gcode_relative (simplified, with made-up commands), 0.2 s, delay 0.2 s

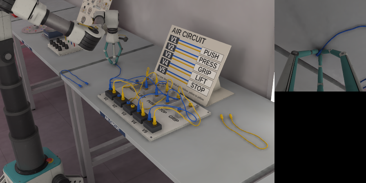R 605 -84 6, 1 13 -99, -100 3 0, 13, tips 0 -15 199, 9 6 198, -10 6 200. Base. Camera -545 -1766 902, 54 69 -48, 76 -64 -7

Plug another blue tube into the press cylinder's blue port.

G91 G1 X0.0 Y0.0 Z0.0 A0.0 B0.0 C0.0 S29.6
M100 (thumb) 0.0 13.5 -6.9
M100 (index) -15.8 -9.4 -10.8
M100 (middle) 13.3 -8.9 -9.9
